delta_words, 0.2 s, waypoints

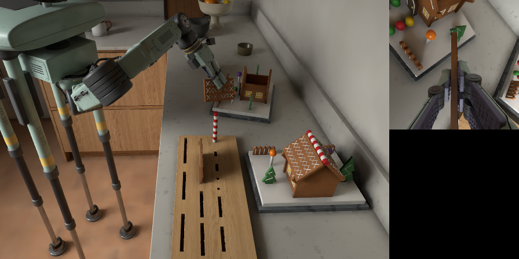R 87 523 1016, 59 81 -4, 53 -42 -73, 8. Base. Camera 682, 0 59 81, 100 0 0

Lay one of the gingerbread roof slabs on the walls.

R right 44 up 13 away 31 tipnear 5 cw 13 tipright 4 B500500500
